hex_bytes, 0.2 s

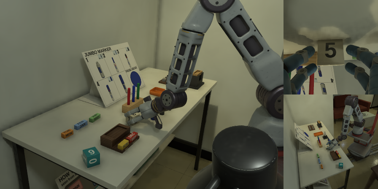R -6 499 981, -57 60 55, -70 -1 -71, 54, tips 18 -35 146, 18 35 146, -18 35 146, -18 -35 146. Base. Camera 536, 2 37 93, 100 -5 0

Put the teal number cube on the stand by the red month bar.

70581B700800800800904800800800800800800800800800800800800800800800
